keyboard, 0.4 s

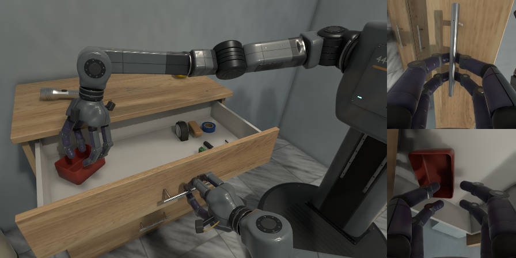R -295 445 519, -21 96 -17, 90 12 -41, 39, tips 22 -32 176, 22 27 176, -22 27 176, -22 -27 176. L 33 498 456, -53 34 78, -19 -94 28, 0, tips 22 9 175, 22 -4 174, -22 -5 174, -22 7 175. Camera 539, 3 54 84, 100 -6 0

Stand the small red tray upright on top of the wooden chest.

R> x8 thumb 0 4 1 index 0 3 1 middle 0 3 1 ring 0 -3 1
